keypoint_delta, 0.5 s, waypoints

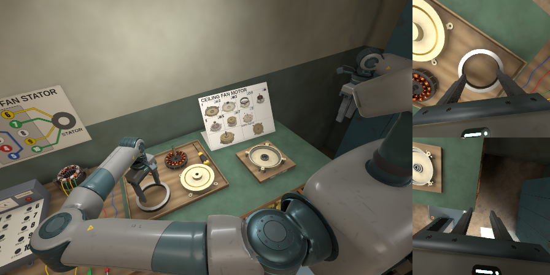R 589 552 758, 0 100 0, 90 0 43, 52. L -303 714 525, 0 100 0, -42 0 -91, 90. Base. Camera 775, -5 63 77, 100 8 0

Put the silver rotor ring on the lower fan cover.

L501503502 B500500500
